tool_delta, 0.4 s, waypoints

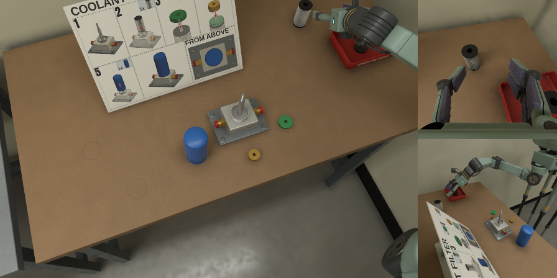R 359 760 716, -7 65 76, 99 -1 10, 75. Base. Camera 883, 1 92 39, 100 -1 0

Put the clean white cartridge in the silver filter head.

R509458526506502496500 B499500500
